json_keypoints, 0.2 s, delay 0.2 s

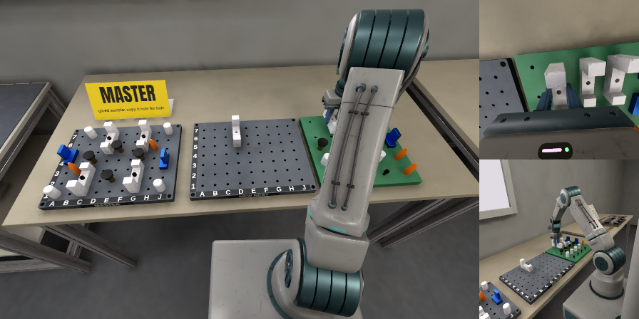R 582 -196 66, 0 1 -100, 4 -100 -1, 26. Base. Head -1 54. Camera -4 149 645, 58 -1 -81, -1 -100 0
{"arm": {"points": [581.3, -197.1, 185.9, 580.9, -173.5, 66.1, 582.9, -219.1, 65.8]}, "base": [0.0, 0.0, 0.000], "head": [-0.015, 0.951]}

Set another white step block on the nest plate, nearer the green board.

{"arm": {"points": [571.2, -114.6, 242.1, 571.2, -103.7, 122.2, 572.1, -123.7, 122.0]}, "base": [-0.1, 0.0, 0.000], "head": [-0.017, 0.949]}
